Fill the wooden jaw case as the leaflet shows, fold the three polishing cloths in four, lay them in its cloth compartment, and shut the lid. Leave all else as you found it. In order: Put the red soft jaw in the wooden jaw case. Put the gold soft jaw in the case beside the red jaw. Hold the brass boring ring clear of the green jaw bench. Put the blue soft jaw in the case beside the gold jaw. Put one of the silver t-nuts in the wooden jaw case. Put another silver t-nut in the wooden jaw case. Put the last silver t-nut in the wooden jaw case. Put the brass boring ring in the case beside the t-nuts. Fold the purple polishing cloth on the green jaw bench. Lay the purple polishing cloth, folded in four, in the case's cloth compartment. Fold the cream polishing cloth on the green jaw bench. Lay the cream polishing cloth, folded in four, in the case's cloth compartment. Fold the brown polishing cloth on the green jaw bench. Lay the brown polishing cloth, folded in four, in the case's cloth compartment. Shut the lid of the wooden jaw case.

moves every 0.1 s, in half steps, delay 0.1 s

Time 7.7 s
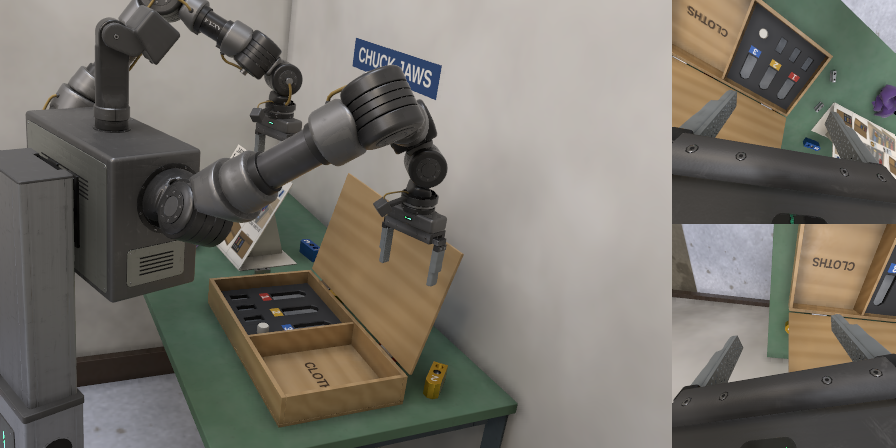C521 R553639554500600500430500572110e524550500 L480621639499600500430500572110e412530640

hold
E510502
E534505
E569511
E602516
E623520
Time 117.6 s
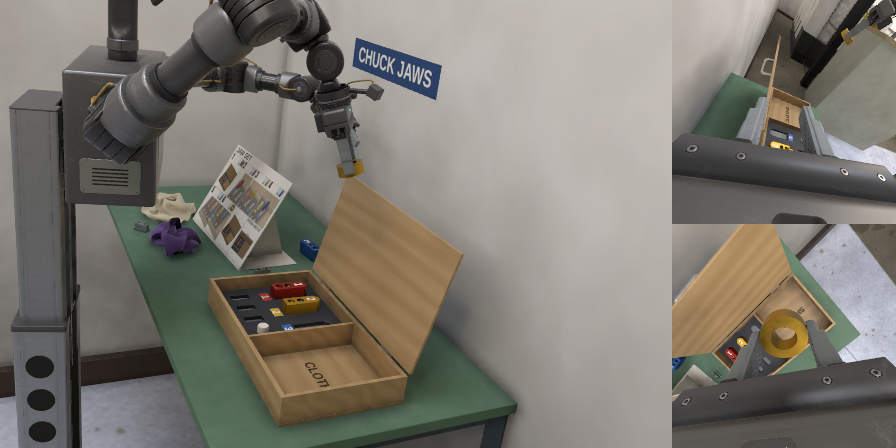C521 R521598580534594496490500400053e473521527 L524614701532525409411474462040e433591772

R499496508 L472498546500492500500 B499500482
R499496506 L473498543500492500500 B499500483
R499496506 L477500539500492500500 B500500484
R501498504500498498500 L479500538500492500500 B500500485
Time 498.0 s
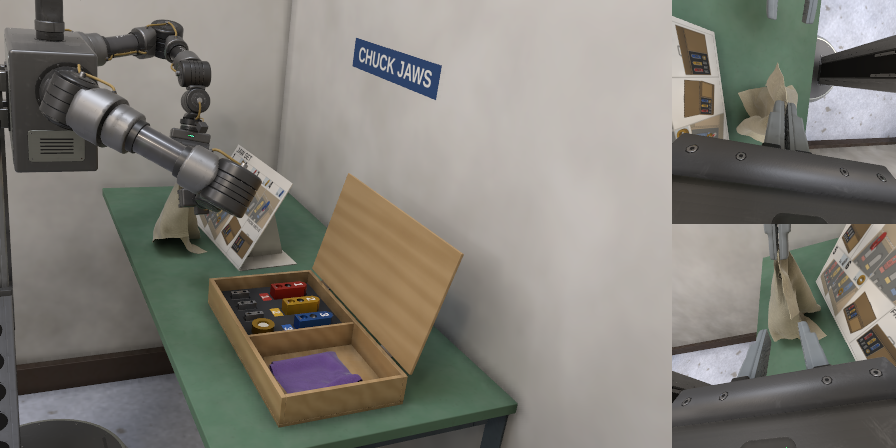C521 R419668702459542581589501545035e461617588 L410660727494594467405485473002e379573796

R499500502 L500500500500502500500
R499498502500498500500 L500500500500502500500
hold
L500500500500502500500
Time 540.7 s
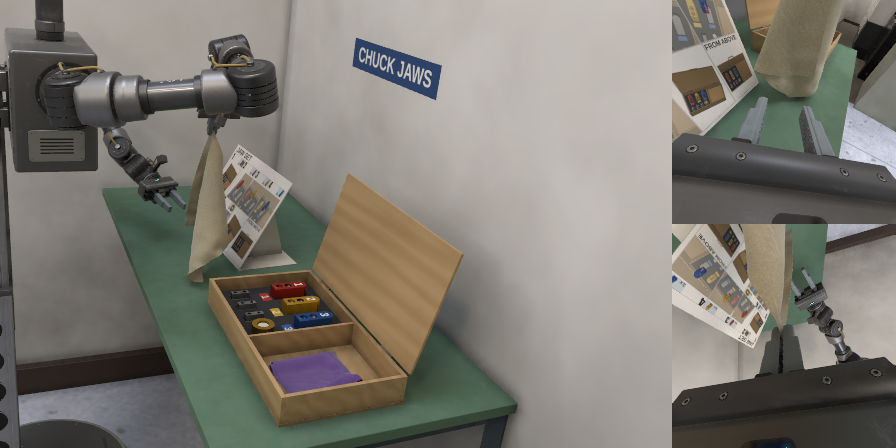C521 R432619704477581554407500462002e467568608 L404688735571529436433499426040e317626810

R504504501500526500500 L501498486502486501500
R504506501500526500500e497488508 L503498487502484501500
R504506501500526497500 L501498486502484501500
R502504501500526497500 L501498488503486502500
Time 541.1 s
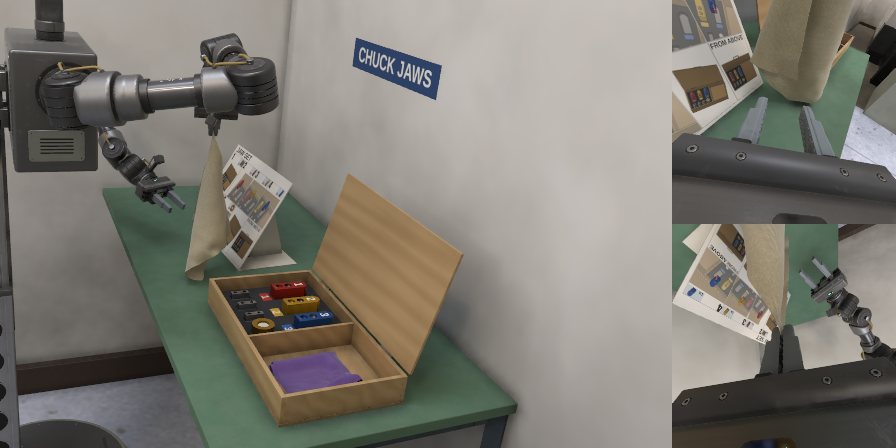C521 R432620704487581557402500479002e467567609 L405687733576531443440499420040e316629809

R502504501500524500500 L500498487502486501500
R502504501500520500500 L500498490502486501500
R502508501500514500500 L501500488500486503500
R500508500 L503498490500486503500e506518489
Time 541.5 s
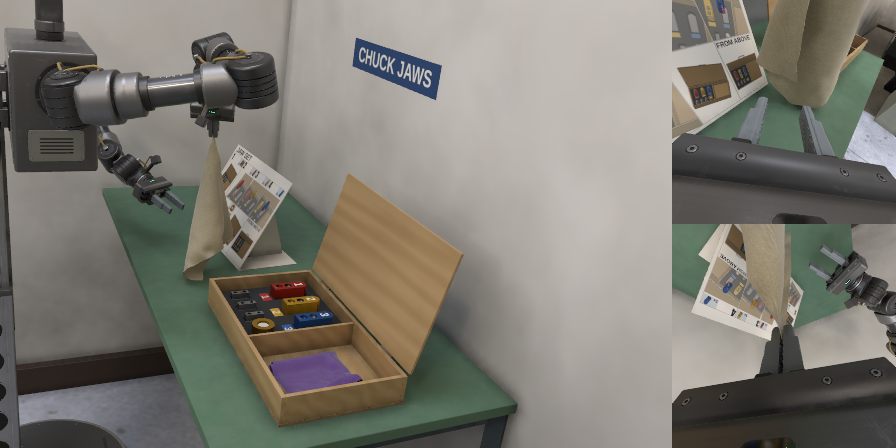C521 R433621705497581559400500495002e466564612 L405687731581532451449500414040e315633807

R501512498 L501498488500486503500
R501510498 L499500492503488502500
R501510498 L499500492502492501500
R500508500 L501500496502494501500
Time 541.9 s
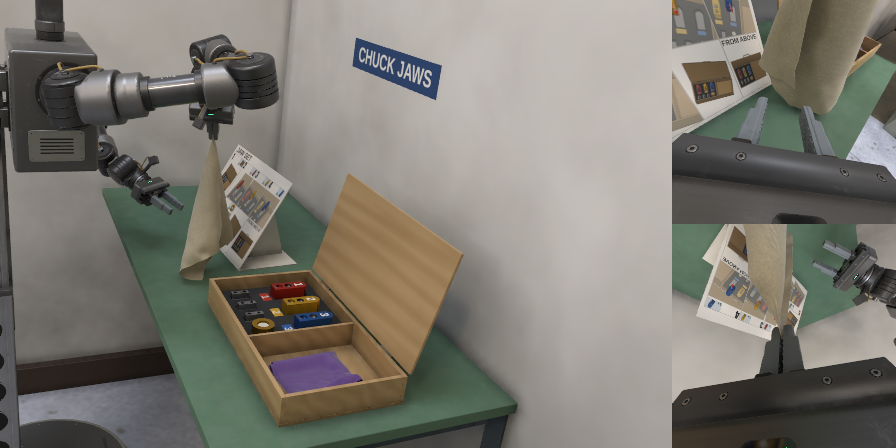C521 R433623705499581559400500497002e466566612 L405687729584534459456499410040e316636805

R500508500 L500500497
R500506500 L500500500500498500500
R500506500
R498506499
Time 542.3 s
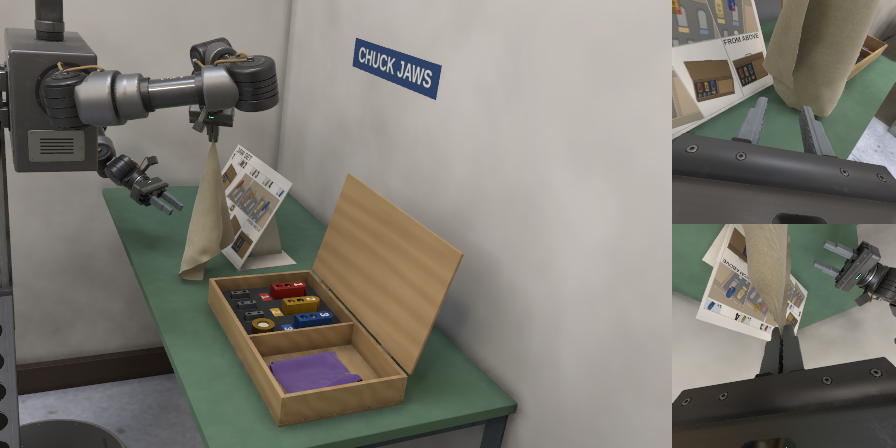C521 R433624705499581559400500497002e466567613 L405687728585535460458499409040e316637804

R498506499
hold
R500502500
hold
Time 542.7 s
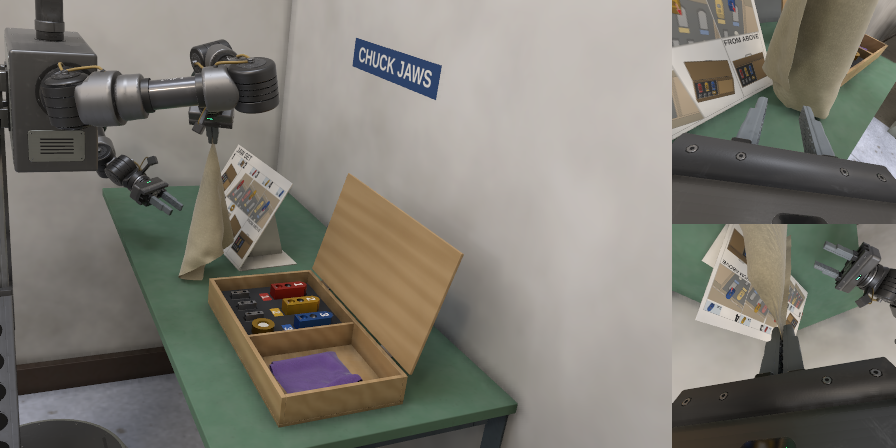C521 R433625705499581559400500497002e466567613 L405687728585534460458499409040e316637804

hold
hold
hold
hold
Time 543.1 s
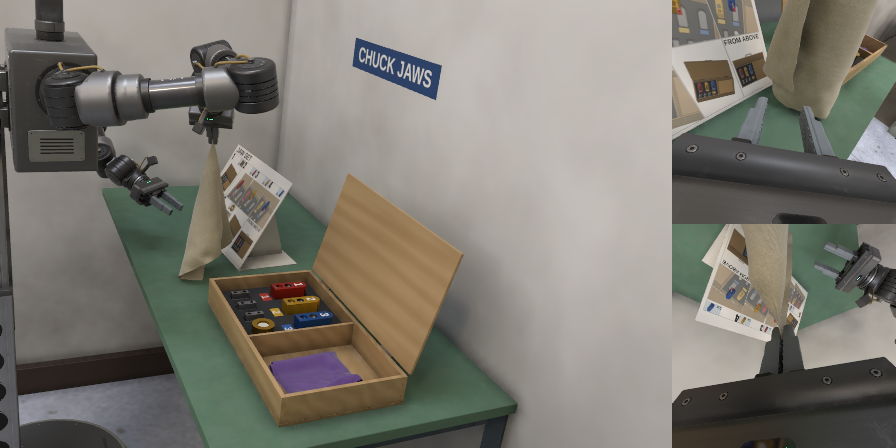C521 R433625705499581559400500497002e466568613 L405687728585534460458499409040e316637804

hold
hold
hold
hold
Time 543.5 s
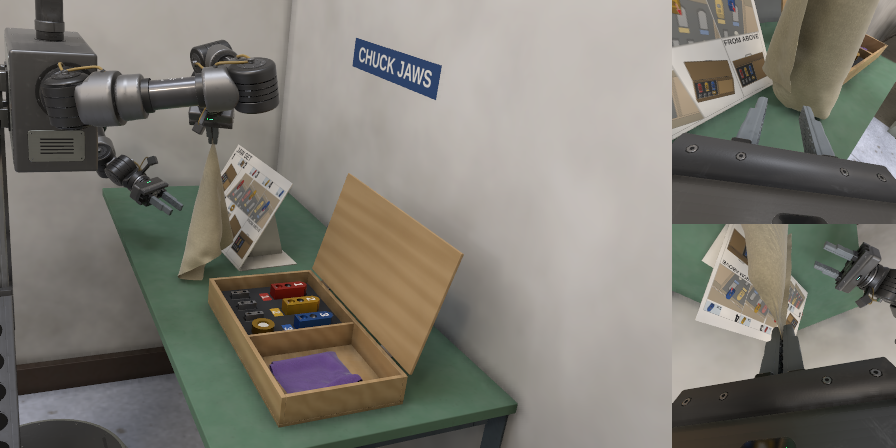C521 R433625705499581559400500497002e466568613 L405687728585534460458499409040e316637804

hold
hold
hold
hold
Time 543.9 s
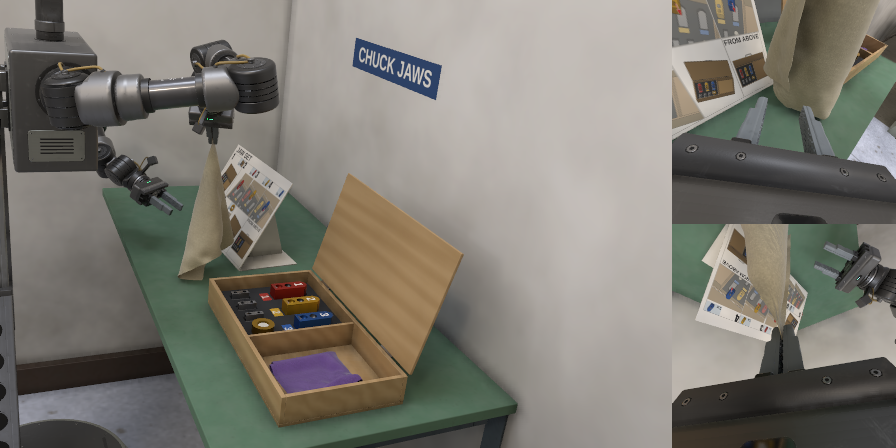C521 R433625705499581559400500497002e466568613 L405687728585534460458499409040e316637804

hold
L502500497
L506502495500498497500
L512504491500496497500
L516508489498494496500
L521510486498492496500
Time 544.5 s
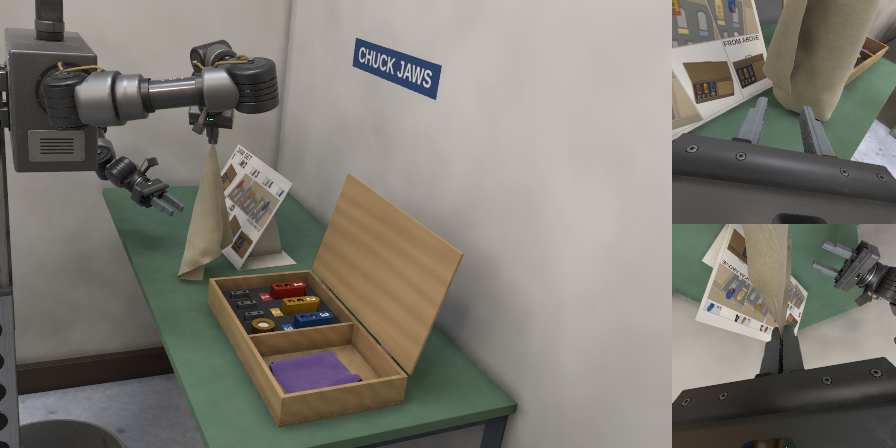C521 R433625705499581559400500497002e466568613 L406687727586533461459500409040e316638803

L525514484499492494500
L529512482499490494500
L527514481498490493500
L527514481498490493500
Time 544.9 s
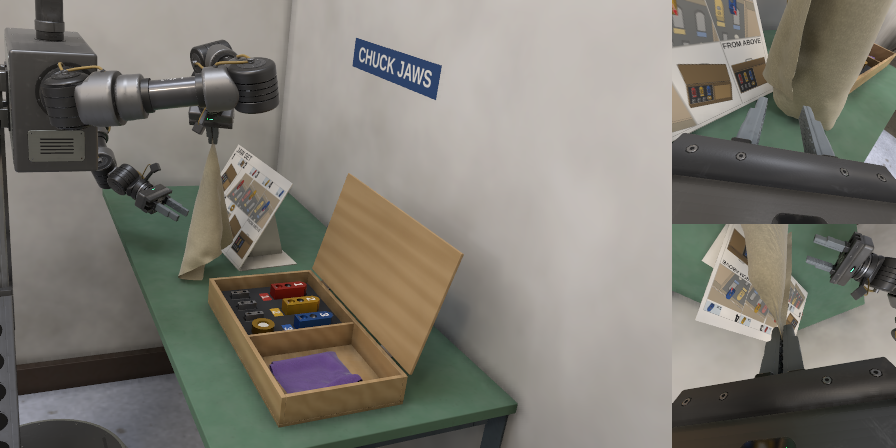C521 R433625705499581559400500497002e466568613 L411690724589530466464500407040e319645799

L526514482498490493500
L528512483499490494500
L525512484498492496500
L525512487500494497500
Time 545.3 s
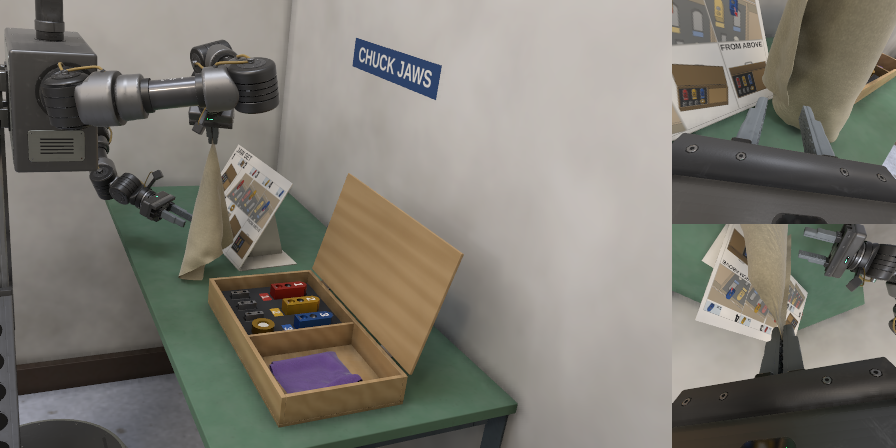C521 R433625705499581559400500497002e466567613 L416692721592526471470500405040e322652792

L524510488500496497500
L526506489
L523506493
L523504493
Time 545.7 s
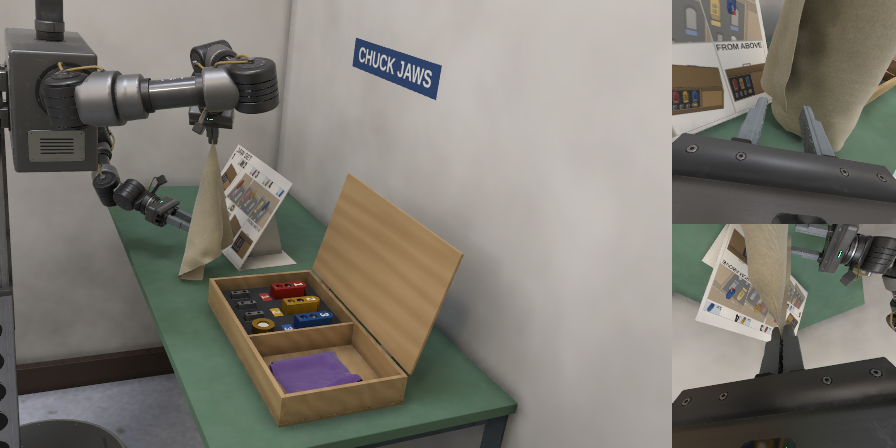C521 R433625705499581559400500497002e466568613 L421694719593524473472500404040e325656788

L522506494e525502494
L523506493
L523506493
L519504495
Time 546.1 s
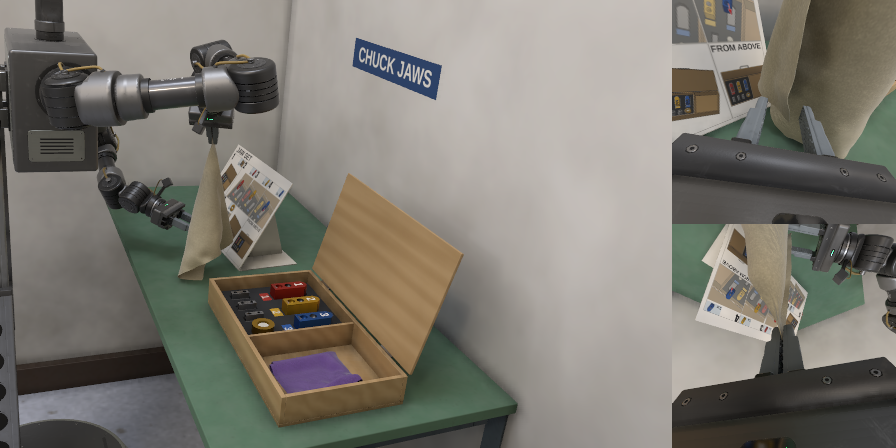C521 R433625705499581559400500497002e466568613 L425695717593524473472500404040e330657786

L516504495
L511502496
L507502498
L504502501
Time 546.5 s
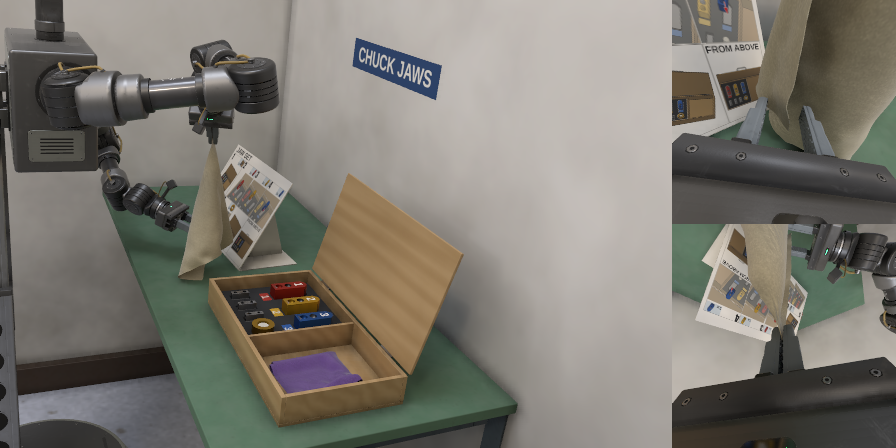C521 R433625705499581559400500497002e466568613 L428696717593524473472500404040e332657785

hold
L500500500
hold
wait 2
L500500500500500500460
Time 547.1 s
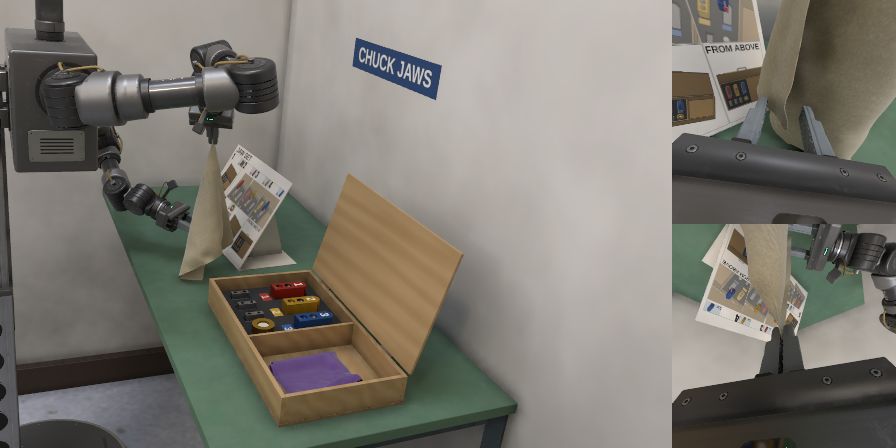C521 R433625705499581559400500497002e466568613 L429696717593524473472500404040e333657785

hold
hold
hold
hold
hold
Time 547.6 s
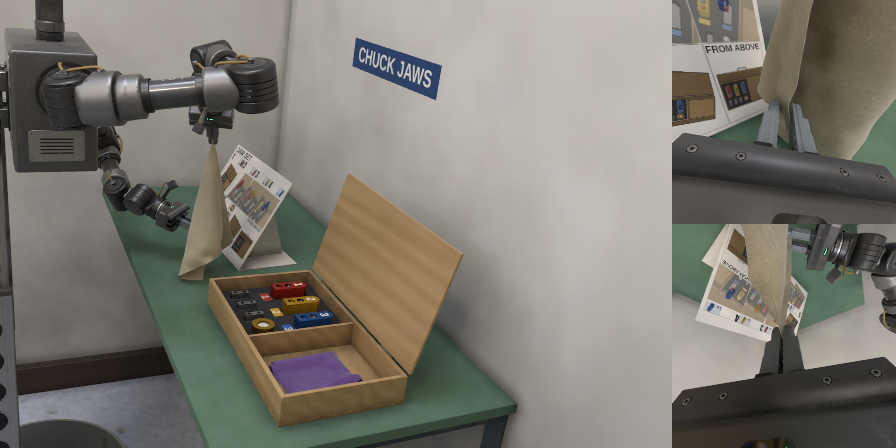C521 R433625705499581559400500497002e466568613 L429696717593524473472500404006e333657785

hold
hold
hold
hold
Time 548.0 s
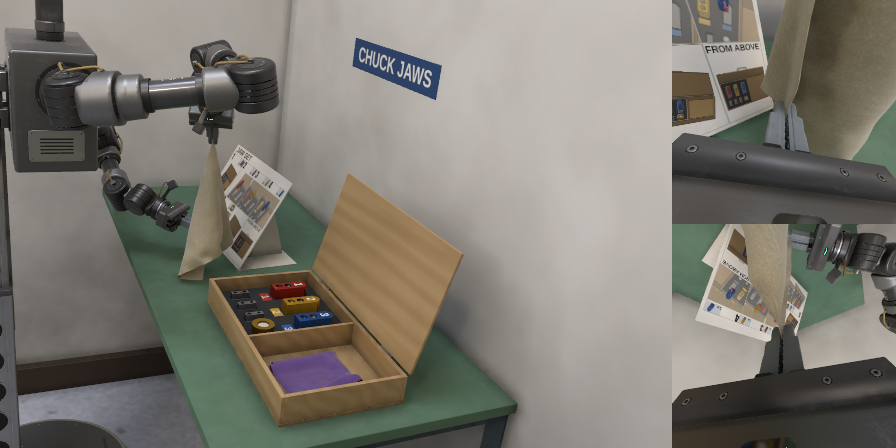C521 R433625705499581559400500497002e466568613 L429696717593524473472500404002e333657785

hold
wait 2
R501500496500498500500 L496496502502502501500
R500498493 L494494505502504504500
R501498488500496500500 L491490508505504506500
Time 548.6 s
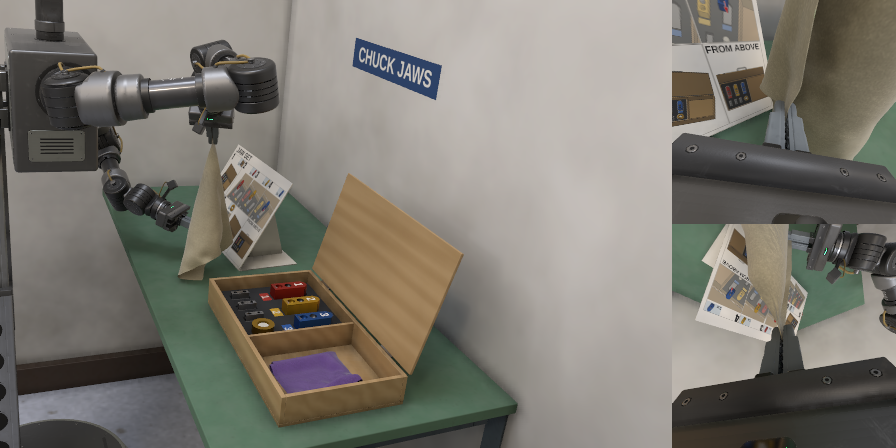C521 R433625705498581559400500497002e466568613 L428696717593524473472500404002e333657785

R501496488502496501500 L490488510505506506500
R503498487502494501500 L490486510507508508500
R502498484502494501500 L489486512507508508500
R502498484500494500500 L489484512508508509500
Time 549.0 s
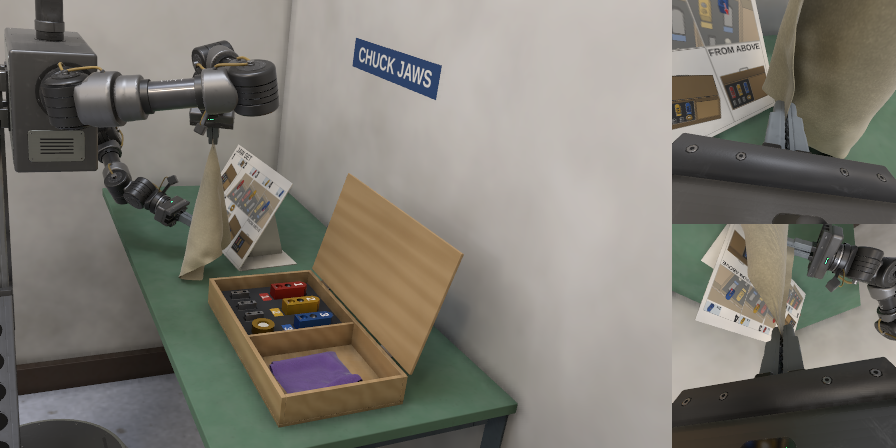C521 R433625702496581559400500494002e467568609 L427694719591529470468502405002e332653790

R502498481500494500500 L486482515508508509500
R502498481500492500500 L486480515509510512500
R502498481500492500500 L483480515509512512500
R502498481502492501500 L483478515510512513500
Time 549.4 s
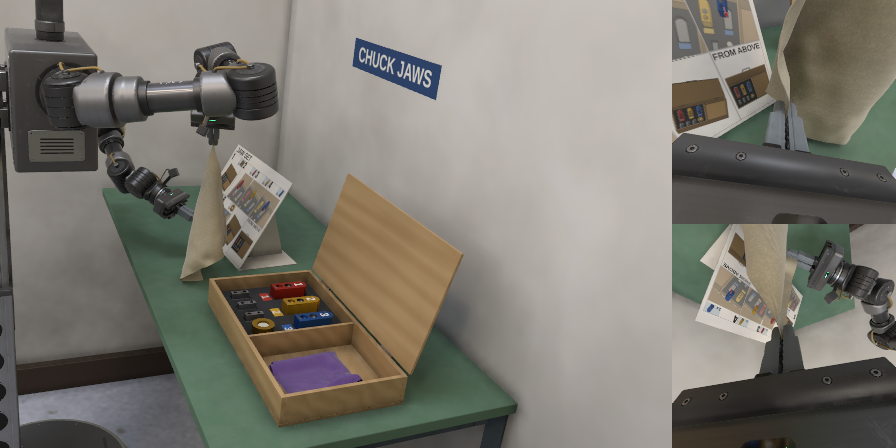C521 R434624699494581559401500490002e467569605 L424691721587536467463505407002e332647795

R503498480502492501500 L483478515510512513500
R503500480502492501500 L482474517510512513500
R501500478500490500500 L483472515512512511500
R500502480500490500500 L483470515512514514500
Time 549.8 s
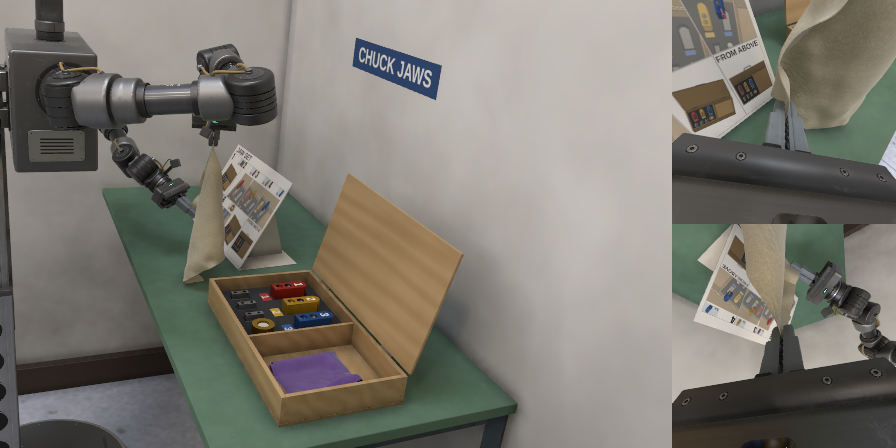C521 R434624696490580559401500484002e467571599 L421687724582545464456508411002e333638802

R501500478502490501500 L482470517512514514500
R501502478502490501500 L481468518512514514500
R501502478502490501500 L481468518513514515500
R500504477500490500500 L482466517513514515500
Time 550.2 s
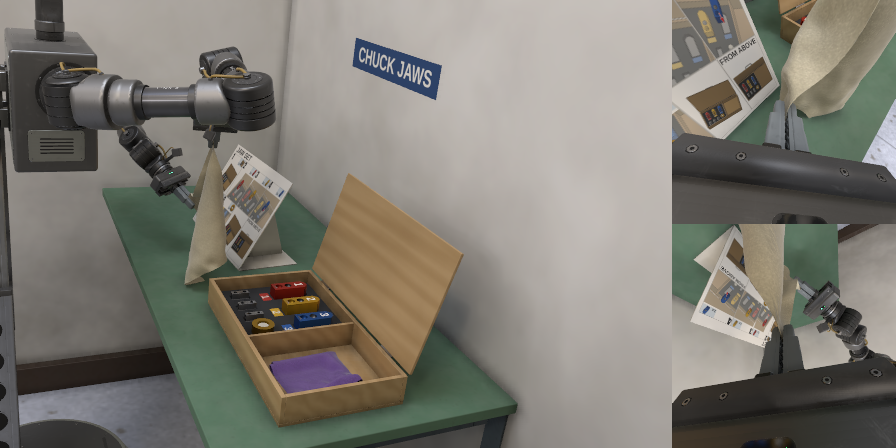C521 R435624692486580559402499478002e467573594 L418681727574554461448510415002e334627809

R500504480502490501500 L483466515513516515500e532420524
R500504480502488501500e496504472 L483466515512516517500e533420520
R499504482502488501500 L482464517514516518500e532420517
R500504480500488500500 L481462515514514518500e532424511
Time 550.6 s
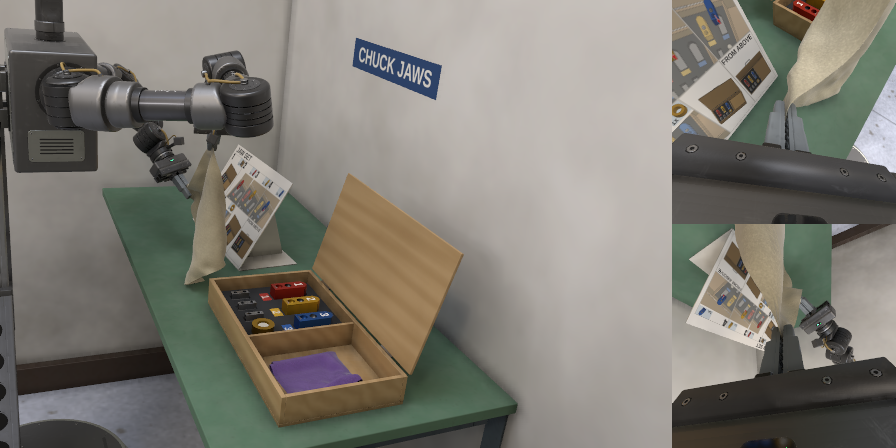C521 R435625687481579558404499470002e466574588 L414674731563566459438512422002e340609814

R497506480502490501500 L482462514513514515500e532426507
R499506482502490501500 L483462512513514515500
R498506483503490500500 L485462513513516515500
R498506483501488498500 L485462513514516518500
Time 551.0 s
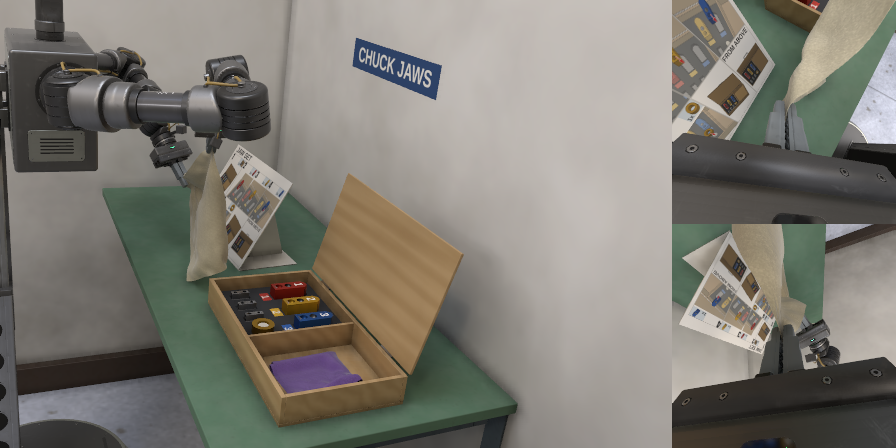C521 R434626684477578558406499465002e465576584 L411668733554574460431512428002e344599815

R498508483500488500500 L483462512512514517500
R498508486500490500500 L484460511513514515500
R497508488502490501500 L484462511513514515500
R497508488502490501500 L486462509513514515500
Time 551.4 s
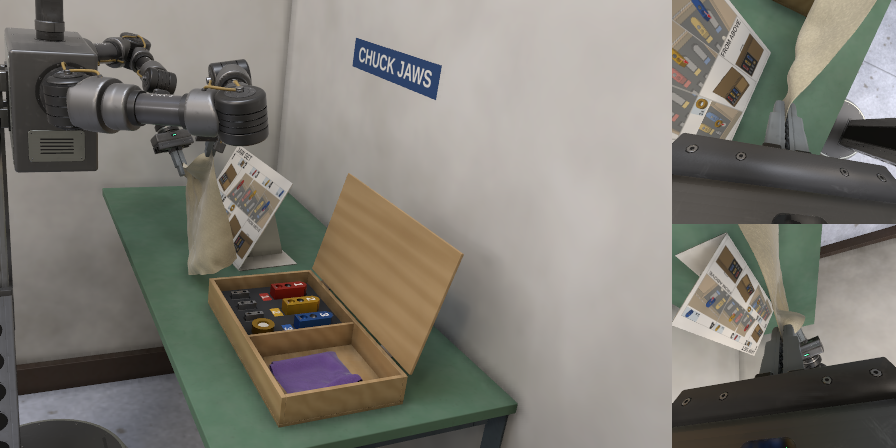C521 R434628681474578556409499458002e465577582 L408661736543582462424510436002e348587814

R497508488502490501500 L486462509512512514500
R497508488500490500500 L488464509512512514500
R496508489500492500500 L490464507510512513500
R494508491500492500500 L490466507510512513500e519448485
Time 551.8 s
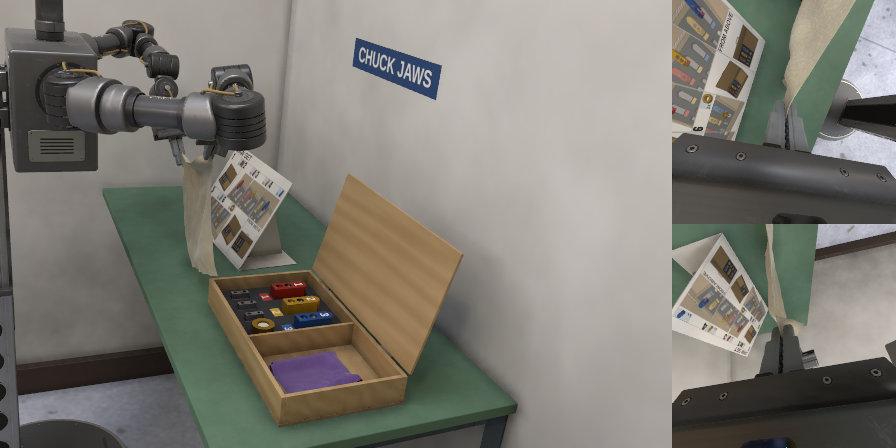C521 R434629679470577555412499453002e464579579 L405654738532588466418508443002e352576813

R496508492502492501500 L491466506509512512500e515446484
R496508492502492501500 L491468506509510512500e515452484
R498508493502492501500 L491470506509510512500
R496506495 L492472504510510510500
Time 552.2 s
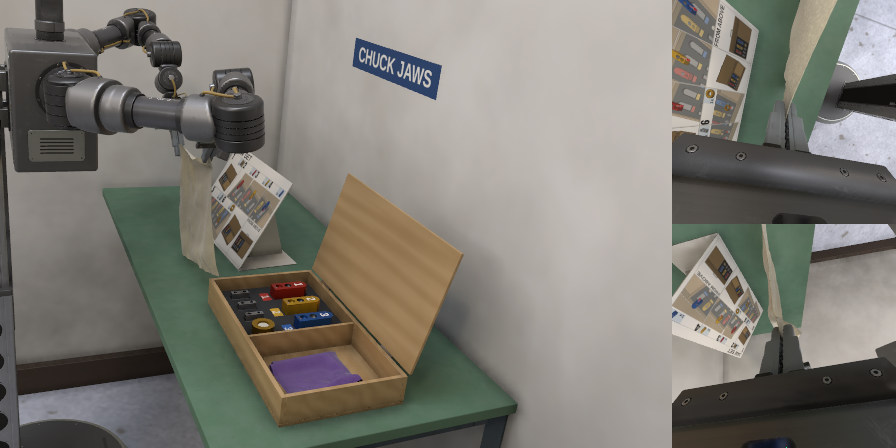C521 R433631678467577554414499448002e464580578 L403647739523593470414505449002e355567810

R496506495500494500500 L494474505508508509500
R495506496500494500500 L492476504507508508500
R495506496500494500500 L493476502507506508500
R497506498500496500500 L493480502505506506500
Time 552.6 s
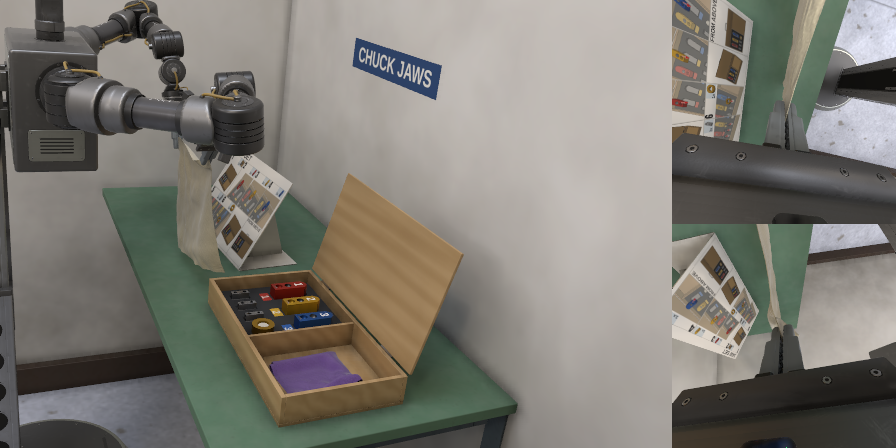C521 R432632677464577553417499445002e464581578 L402642740516595474411502454002e357561807

R497504498500496500500 L496482502505506506500
hold
hold
hold
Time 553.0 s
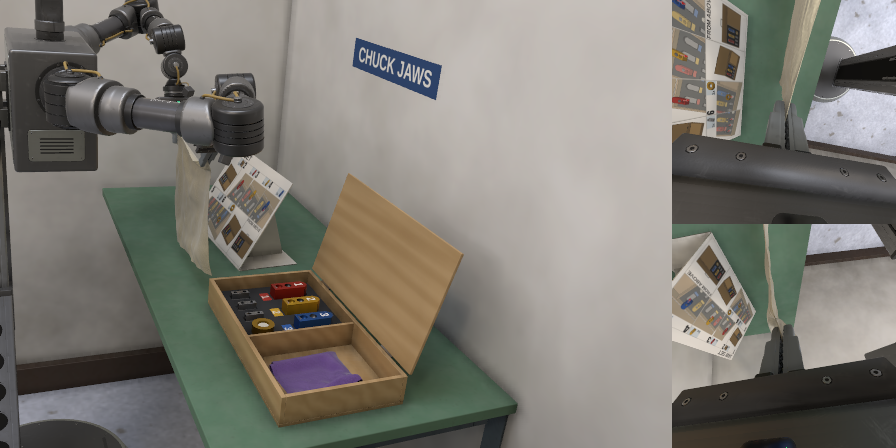C521 R432633676463577552418499443002e464582578 L401639740511597476409500458002e359557805

hold
hold
hold
hold
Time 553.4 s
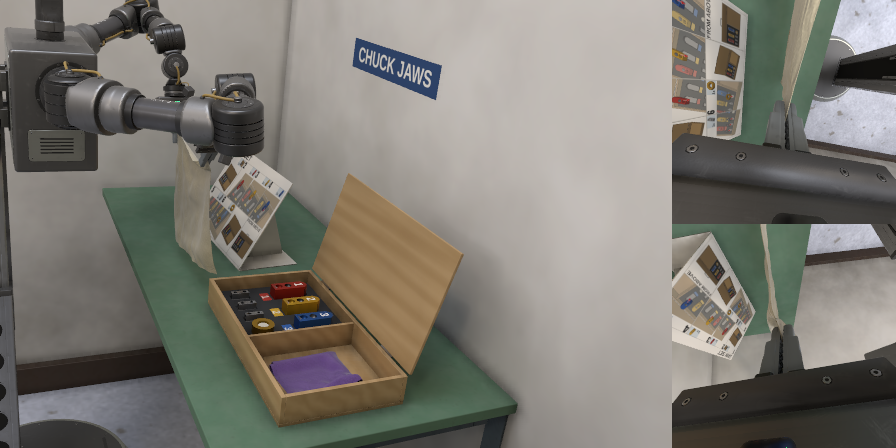C521 R432633676463577552418499443002e464582578 L401639740511597476409500458002e359557805

hold
hold
hold
hold
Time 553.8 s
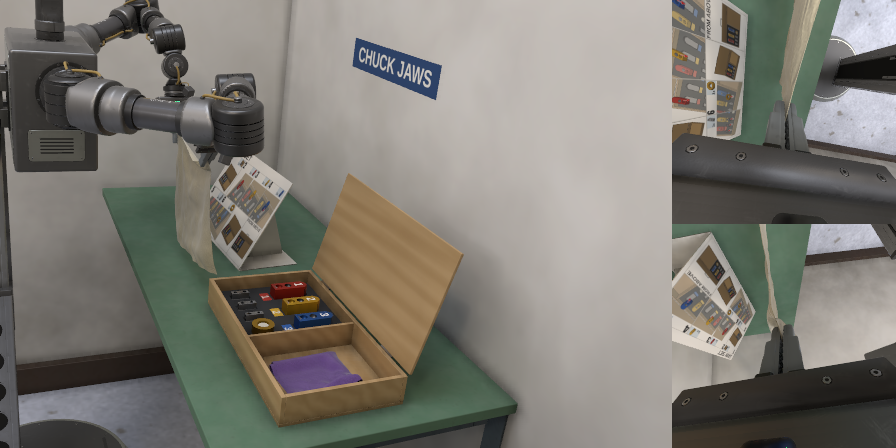C521 R432633676463577552418499443002e464582578 L401639740511597476409500458002e359557805

hold
hold
hold
R495500496500496500500 L495498496498500503500
R491500496502492501500 L489498494497500508500
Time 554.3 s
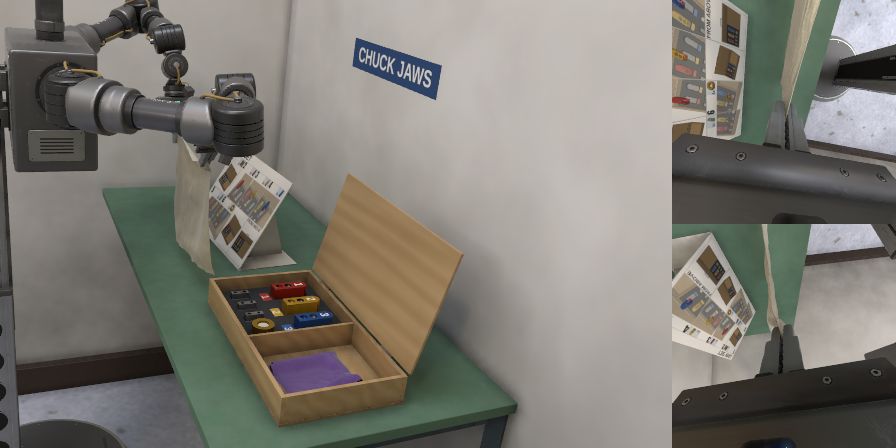C521 R432633676463577552418499443002e464582578 L401639740511597476409500458002e359557805

R482498491503486502500 L479498491495500514500
R474498491504482505500 L470498487493502520500
R465498486504476505500 L461498482491502526500
R459498484504472505500 L456496479488500529500
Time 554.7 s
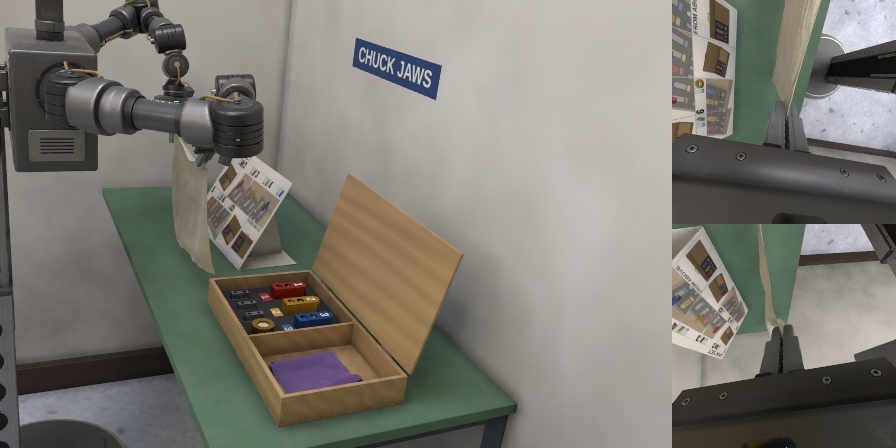C521 R428632675457575550424499436002e464583578 L397639738502596473410490458002e359558805

R458498483505470506500 L451496478486500532500
R456498482505468506500 L450494477486500532500
R457498480504468508500 L450494477487502533500e508508499
R457498480504468508500 L451494478487502533500e510508497
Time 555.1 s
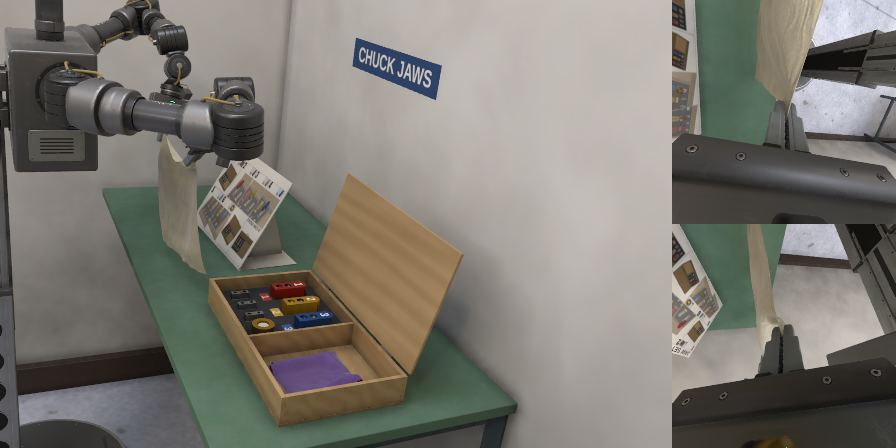C521 R420632672445572543437499422002e464584579 L388638734484592465414469460002e360559806

R457498480504468508500 L451494478487502533500e508510499
R459498481505468506500 L454494478486500532500e507514500
R459498481505470506500 L453492476486500532500
R459498481504472508500 L451492478487500530500
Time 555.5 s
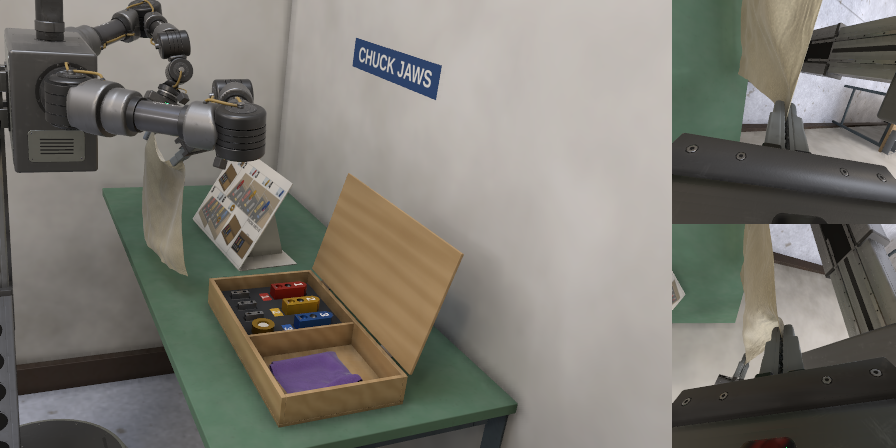C521 R413632668435568534452498412002e465585581 L381637731467585459421452463002e361561805

R461500482502474507500 L455494480489502527500
R464500485504478505500e505498516 L457496480490502523500
R467502485503482502500 L461498482491500518500
R467502485502486504500 L463500482495500514500
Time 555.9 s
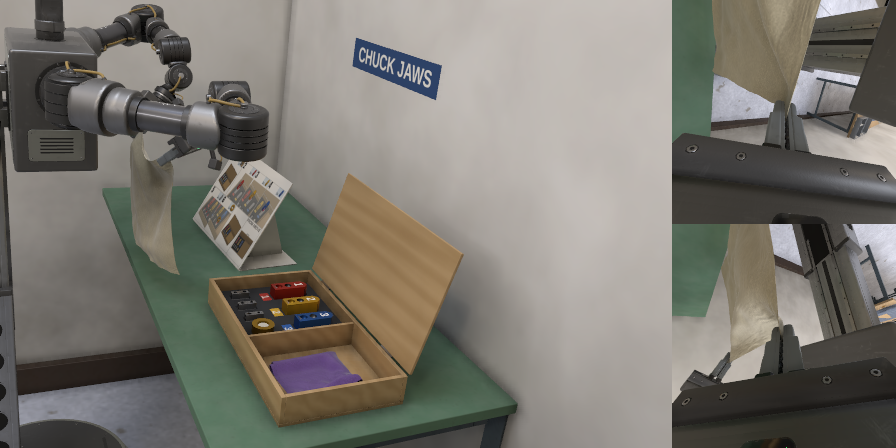C521 R406632665428565524468499405002e466586584 L372636727452574453430436468002e362564806

R467502485502488504500 L465500483494500511500
R468502486502488504500 L467502485497500508500
R471504485502488501500 L468502486497500508500
R471506488500490503500 L468502486497500508500
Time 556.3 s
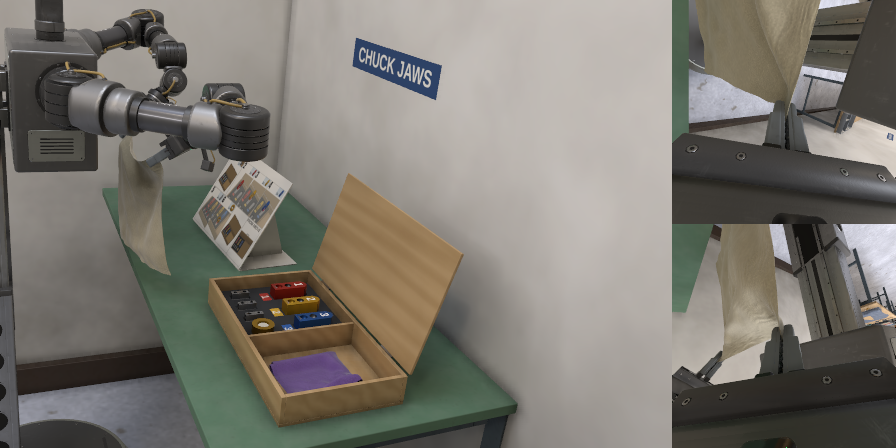C521 R399632662424563518477500403002e466587586 L365636723447569450436429470002e362569807

R476512489500492503500 L471506485
R479516491500494503500 L476510489498500503500
R488522493 L482516491
R491526496501496498500 L488522493
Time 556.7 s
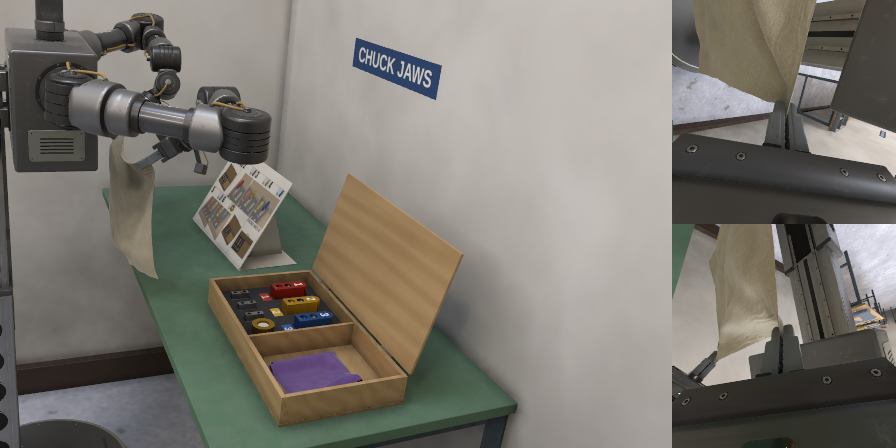C521 R395634660423562514482500402002e466589587 L360637721445566450438427472002e361571808

R497530498 L492530497501500498500
R497532498 L497534498504500495500e510512497
R498532499 L499534502502498494500e504510498
R498532499 L500534500502500494500e508514496
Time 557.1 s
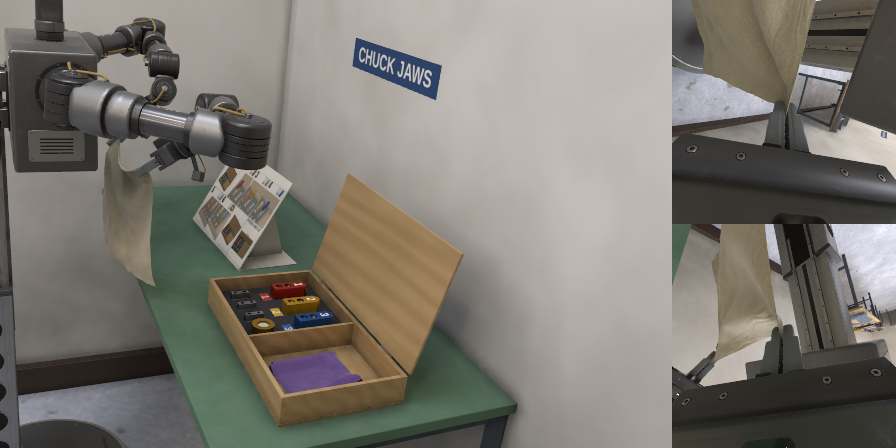C521 R394640660423562513483501401002e466593589 L358643720446567450437428471002e363575807

R498532499 L500534500502500494500
R498534499 L498538499504500495500
R500532500500502500500 L500536500503500492500
R503532502498504499500 L502536501503500492500
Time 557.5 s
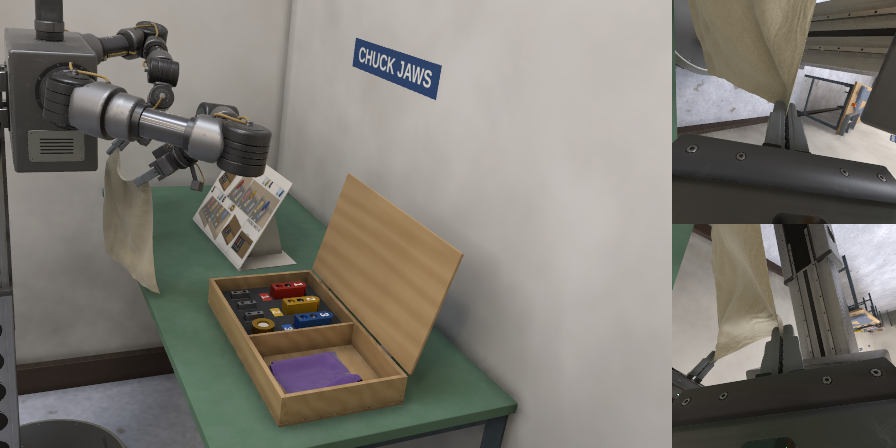C521 R394646659423562513483500401002e466596589 L358648720448570451435430470002e364578807

R509534504500506497500 L509536504503500492500
R515534507499508494500 L517536508504500491500
R524536511498512493500 L526536512506500489500
R530536513496514492500 L532536514507500485500
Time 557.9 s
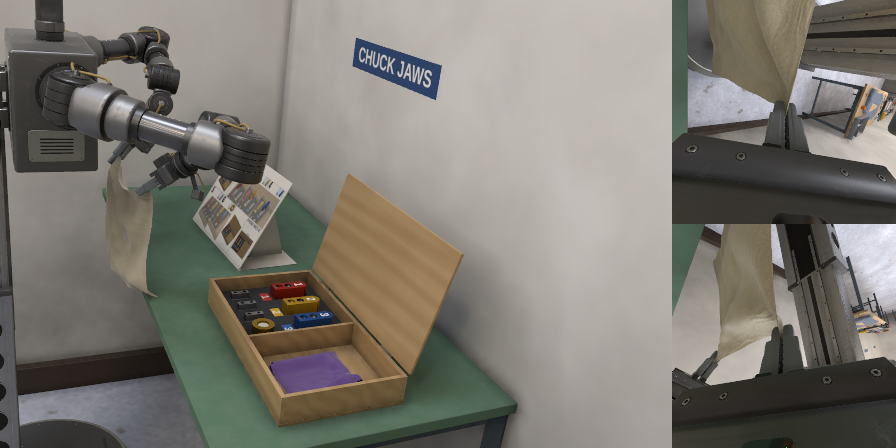C521 R396653660424563516479500402002e465600588 L360656721452574453431435468002e366582806

R536536515496516489500 L537538518507500485500
R538534516497518488500 L537538518508500483500
R538536516496518489500e498502493 L538538519509500484500e511504496
R538536516497518490500e499504494 L539536518508500483500e512502494
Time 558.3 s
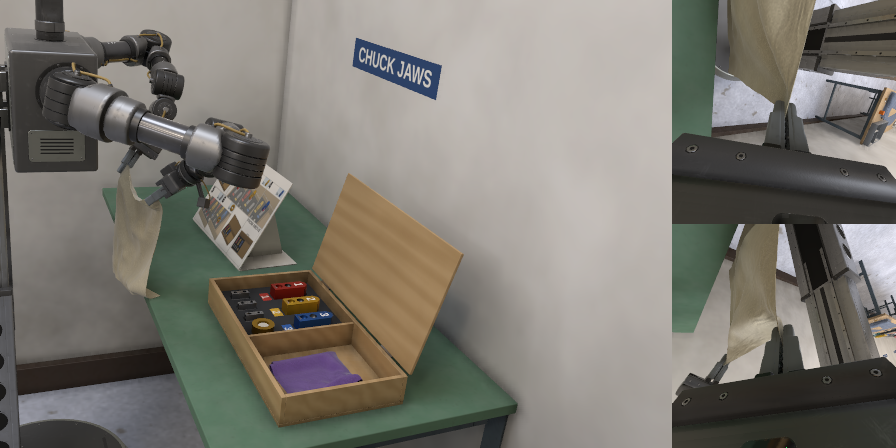C521 R401658663430568521471500404002e465602588 L366662724458579455426442466002e367584806

R536536515497518490500 L541536519507500485500
R538536516497518490500 L539536518507498485500
R538536516496518489500 L541538519508498483500
R538534516496516489500 L538536519508500483500
